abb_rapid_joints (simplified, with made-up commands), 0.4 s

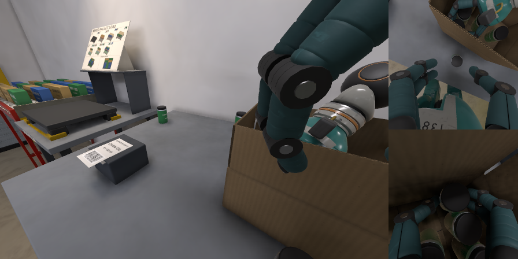R joints 74 69 -89 103 131 -45 -21, 389 -135 867, -16 66 -74, 76 56 34, 43, tips 0 -31 145, 12 31 147, -12 29 146. L joints 115 20 -77 114 -87 84 20, 276 -102 1025, 21 -3 -98, -14 -99 0, 57, tips 0 38 146, 12 -36 147, -12 -37 146. Torso joints 485. Base. Head 0 26. Camera 200 0 1073, 90 0 -44, 0 -100 0
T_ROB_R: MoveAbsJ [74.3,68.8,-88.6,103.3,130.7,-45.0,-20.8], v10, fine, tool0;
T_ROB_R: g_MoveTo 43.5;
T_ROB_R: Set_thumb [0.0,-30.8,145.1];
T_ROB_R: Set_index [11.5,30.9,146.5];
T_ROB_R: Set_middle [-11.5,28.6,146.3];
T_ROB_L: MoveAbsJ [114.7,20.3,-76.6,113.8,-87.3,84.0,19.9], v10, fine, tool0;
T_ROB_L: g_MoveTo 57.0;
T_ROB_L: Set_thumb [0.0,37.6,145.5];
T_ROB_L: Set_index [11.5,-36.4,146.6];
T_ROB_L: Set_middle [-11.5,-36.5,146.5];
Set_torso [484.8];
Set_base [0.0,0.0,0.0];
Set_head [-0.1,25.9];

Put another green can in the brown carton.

T_ROB_R: MoveAbsJ [74.3,68.9,-88.6,103.6,130.7,-44.9,-20.7], v10, fine, tool0;
T_ROB_R: g_MoveTo 44.3;
T_ROB_R: Set_thumb [0.0,-32.0,145.2];
T_ROB_R: Set_index [11.5,32.1,146.6];
T_ROB_R: Set_middle [-11.5,30.7,146.3];
T_ROB_L: g_MoveTo 66.2;
T_ROB_L: Set_thumb [0.0,41.6,145.5];
T_ROB_L: Set_index [11.5,-41.4,146.6];
T_ROB_L: Set_middle [-11.5,-40.5,146.5];
Set_base [0.0,0.1,0.0];
